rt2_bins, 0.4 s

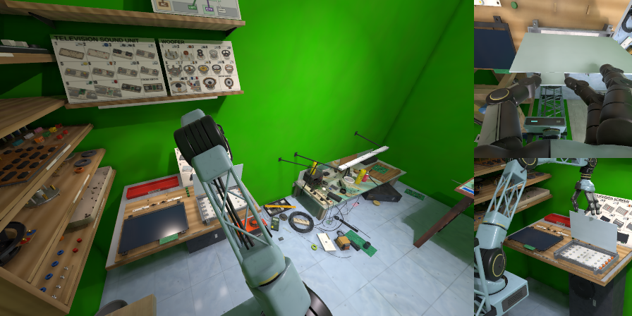R 794 22 291, -26 -2 -97, 0 -100 2, 44, tips 0 -34 175, 30 94 176, 0 32 178, -30 99 175. Base. Camera 22 167 838, 77 -34 -54, -40 -91 0

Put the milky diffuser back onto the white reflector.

0 129 126 125 128 128 128 206 128 128 128 128 128 128 128 128 128 128 128 128 128 128 128
